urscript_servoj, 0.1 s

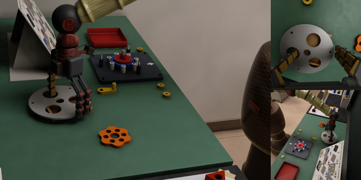R joints 4 64 13 39 0 63 -32, 854 -53 24, 1 0 -100, -47 88 0, 132. Torso joints 255. Camera 1029 952 693, -31 -80 -51, -95 31 9
servoj([0.0654, 1.1143, 0.2303, 0.6876, 0.0016, 1.0967, -0.5555])
rq_move(0)
set_torso([0.255])

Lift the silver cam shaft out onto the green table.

servoj([0.0649, 1.1096, 0.2302, 0.6901, 0.0015, 1.0993, -0.5551])
